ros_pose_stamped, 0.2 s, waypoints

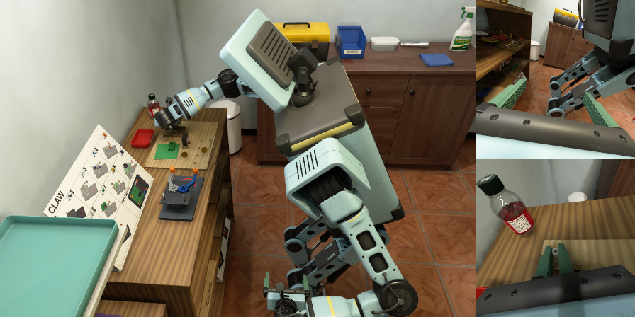R 654 -461 879, 13 -79 -60, -99 -16 0, 12. L 166 287 753, -8 -96 -27, -100 8 1, 110. Base. Camera 260 990 1839, 5 -77 -63, -100 -2 -4
right_pose: {position: {x: 0.6540, y: -0.4611, z: 0.8793}, orientation: {x: 0.678, y: -0.581, z: 0.343, w: 0.291}}
right_gripper: {position: 0.0122}
left_pose: {position: {x: 0.1660, y: 0.2872, z: 0.7526}, orientation: {x: 0.542, y: -0.584, z: 0.405, w: 0.448}}
left_gripper: {position: 0.1100}
base: {forward: 0.0000, left: 0.0000, turn_left: 0.000}

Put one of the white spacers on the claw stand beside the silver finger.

right_pose: {position: {x: 0.6540, y: -0.4555, z: 0.8958}, orientation: {x: 0.682, y: -0.576, z: 0.345, w: 0.289}}
right_gripper: {position: 0.0000}
left_pose: {position: {x: 0.1657, y: 0.2871, z: 0.7526}, orientation: {x: 0.542, y: -0.584, z: 0.405, w: 0.448}}
